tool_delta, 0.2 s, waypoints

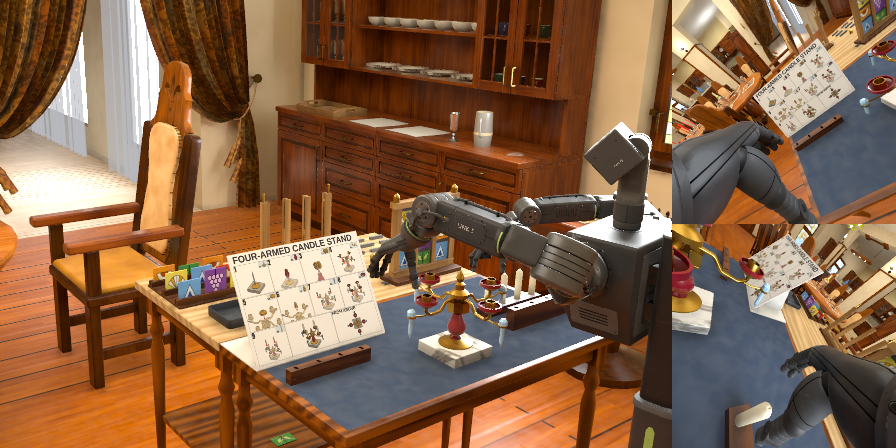R 470 766 2172, 0 100 0, -99 0 12, 70, tips 13 -2 105, 20 80 106, 5 80 105, -8 34 55, -18 32 50. L 148 584 1579, 0 100 0, 71 0 -70, 81, tips 13 10 103, 18 -89 104, 3 -90 105, -11 -90 102, -24 -88 86. Base. Camera 918, 1 28 96, 100 -3 0

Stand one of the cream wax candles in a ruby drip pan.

R491495509500500500499t500500500i500501500m500500500 L500500500 B500500500
